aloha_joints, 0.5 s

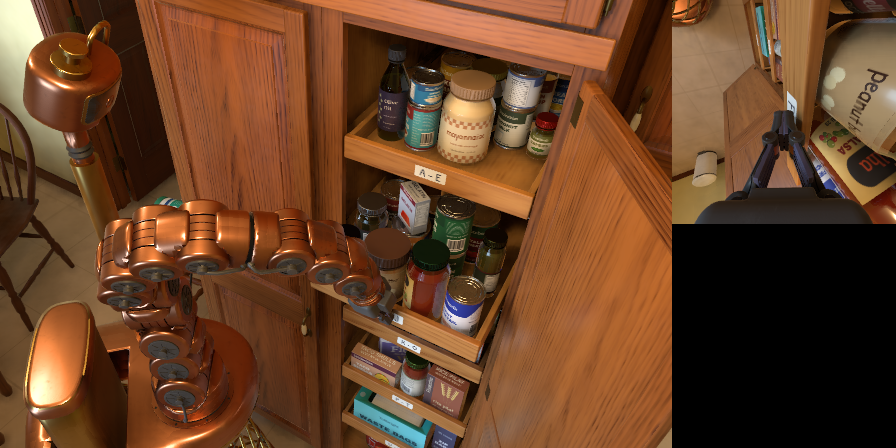R joints 12 -2 12 29 -12 17 39, 465 -64 1187, 39 17 -91, 65 64 40, 0. Torso joints 644. Camera 197 -753 2085, 17 73 -66, 97 -24 0
[0.207, -0.037, 0.211, 0.500, -0.207, 0.302, 0.688, 0.00, 0.644]

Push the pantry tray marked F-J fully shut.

[-0.017, 0.022, 0.134, 0.449, -0.077, 0.296, 0.801, 0.00, 0.644]
